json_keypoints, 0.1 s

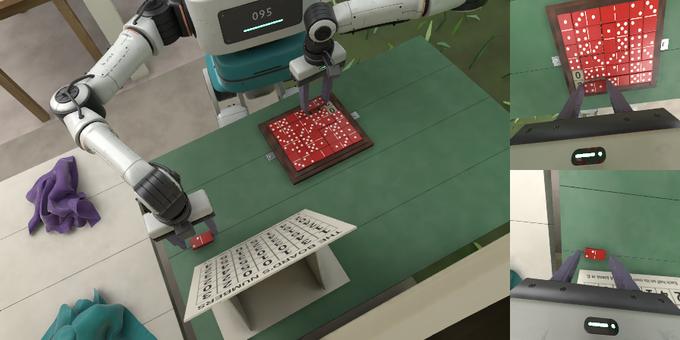R 547 -297 818, 0 0 -100, -13 99 0, 69. L 274 94 825, 0 0 -100, 18 -98 0, 54. Base. Camera 834 -146 1574, -48 3 -88, 27 96 -12
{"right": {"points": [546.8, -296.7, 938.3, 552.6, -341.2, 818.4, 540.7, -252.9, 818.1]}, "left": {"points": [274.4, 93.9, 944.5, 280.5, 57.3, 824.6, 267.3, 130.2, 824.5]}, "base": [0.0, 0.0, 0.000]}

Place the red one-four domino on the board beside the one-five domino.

{"right": {"points": [546.6, -296.9, 926.9, 552.5, -341.3, 807.0, 540.7, -253.1, 806.8]}, "left": {"points": [275.3, 93.6, 938.9, 280.7, 61.7, 818.9, 269.2, 124.9, 818.8]}, "base": [-0.2, 0.0, 0.000]}
